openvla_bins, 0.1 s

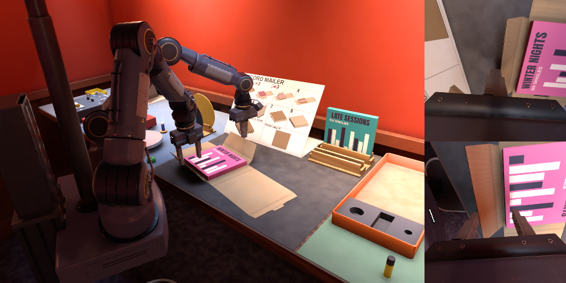R -81 61 1137, 10 88 46, 83 -33 45, 63. L 133 -29 1290, 7 89 44, -83 30 -47, 0. Base. Camera 623, -6 -90 -43

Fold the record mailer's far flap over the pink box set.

124 130 125 132 131 122 239 133 127 131 128 128 128 0 128 128 128
